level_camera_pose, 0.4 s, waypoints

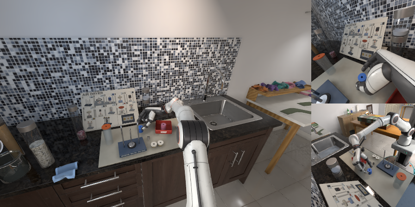R -105 564 748, -59 70 -41, -58 0 82, 27, tips 21 33 177, 22 100 179, 9 62 105, -14 57 94, -31 55 85. Camera 618, 0 46 89, 100 0 0
R474641437441570459442500582027t500500500i500500500m500500500r500500500l500500500

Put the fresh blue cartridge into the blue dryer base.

R474645437441570459443500582027r500500499
